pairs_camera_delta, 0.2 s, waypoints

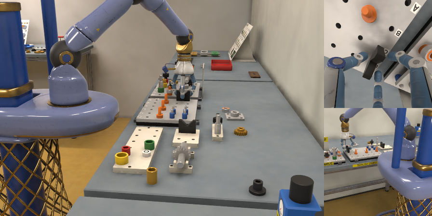R 95 -63 1552, -1 97 26, 15 -26 96, 48, tips 0 -32 147, 27 16 146, -28 16 147. Base. Camera 446, -1 -95 -30

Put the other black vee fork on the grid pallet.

position x=-1 y=-15 z=-5 rotation rx=+0.0 ry=+0.0 rz=+0.0 grip=+1 thumb thumb_x=+0 thumb_y=+0 thumb_z=-1 index index_x=+0 index_y=+0 index_z=+0 middle middle_x=+0 middle_y=+0 middle_z=+0 | base forward=+0 left=+0 turn_left=+0.0
